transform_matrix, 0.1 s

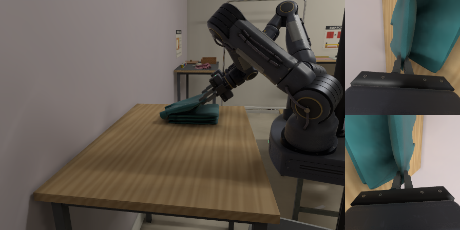R 498 -194 102, 77 18 -61, 59 14 79, 8. L 464 -41 103, 78 19 -60, -59 -13 -80, 8. Base. Camera 146 1020 381, 38 -88 -30, -92 -39 -2
right matrix: -0.231 0.591 0.773 0.498 0.973 0.142 0.182 -0.194 -0.002 0.794 -0.608 0.102; gripper: 0.008
left matrix: 0.232 -0.586 0.777 0.464 -0.973 -0.134 0.189 -0.041 -0.007 -0.799 -0.601 0.103; gripper: 0.008
base: 0.000 0.000 0.000

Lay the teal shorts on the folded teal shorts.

right matrix: -0.231 0.564 0.793 0.488 0.973 0.137 0.186 -0.195 -0.004 0.814 -0.581 0.094; gripper: 0.006
left matrix: 0.232 -0.565 0.792 0.453 -0.973 -0.130 0.192 -0.043 -0.006 -0.814 -0.580 0.095; gripper: 0.004
